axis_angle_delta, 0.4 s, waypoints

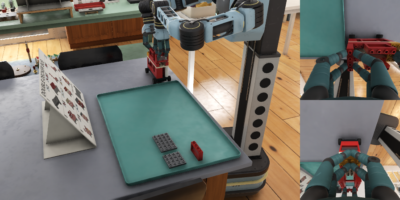R 440 -117 885, -7 34 -94, -98 -22 0, 0, tips 19 -3 131, 19 7 131, -19 7 131, -19 -4 131. L 409 38 920, -1 1 -100, 20 -98 -1, 9, tips 18 13 129, 19 -12 130, -19 -12 131, -19 13 130. Base. Camera 574 1417 1510, -6 -85 -52, -100 9 -3

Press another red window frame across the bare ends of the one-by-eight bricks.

right position: 0.1 0.0 -0.2; rotation: -0.87 -0.32 -0.36 0.3; thumb: 0.0 1.2 -0.6; index: 0.0 -1.9 -1.1; middle: 0.0 -1.9 -1.0; ring: 0.0 1.9 -1.1
left position: 0.0 0.0 -0.2; rotation: 0.07 0.18 0.98 0.3; gripper: 0.0; thumb: 0.0 -1.9 -0.9; index: 0.0 3.3 -2.1; middle: 0.0 3.5 -2.4; ring: 0.0 -3.4 -2.2
base: 0.0 0.0 0.0
